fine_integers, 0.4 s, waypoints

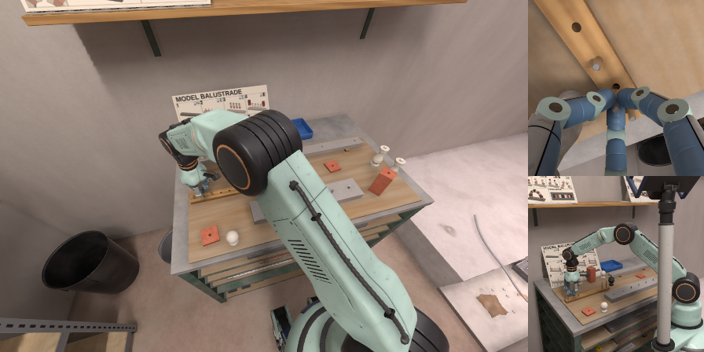R 508 328 62, 0 0 -100, -51 86 0, 3, tips 0 -9 146, 8 5 147, -9 5 147. Base. Head -14 50. Camera 47 191 646, 62 -16 -77, -24 -97 0
50780,32789,6197,-8376,30240,-31,308,0,-943,14619,790,485,14687,-858,498,14672,0,0,0,-2440,8717

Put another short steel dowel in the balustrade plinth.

49883,31666,11043,-8450,30250,3,0,0,-131,14185,-336,-175,14042,183,-159,14018,17,-4,1,-2443,8733
